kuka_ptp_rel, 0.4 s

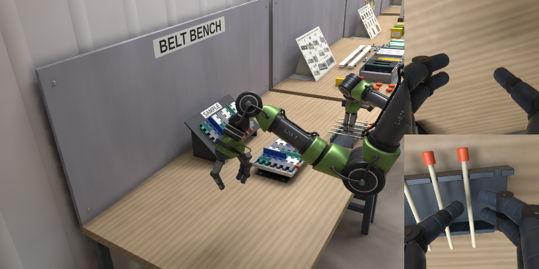R joints 25 -7 108 -36 -83 -116, 383 -428 885, 0 1 -100, 1 100 1, 16, tips 0 -17 145, 12 16 146, -12 16 146. L joints 7 11 111 -33 -96 -133, 528 337 1022, 0 0 -100, 43 90 0, 50, tips 0 34 146, 12 -33 147, -12 -33 147. Torso joints 719. Base. Camera 36 1111 1641, 54 -71 -45, -82 -57 -8

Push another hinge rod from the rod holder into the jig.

R: PTP_REL {A1 0.09, A2 -0.19, A3 0.09, A4 -0.09, A5 0.36, A6 0.19}
R: GRIP(16.5)
L: GRIP(50.1)
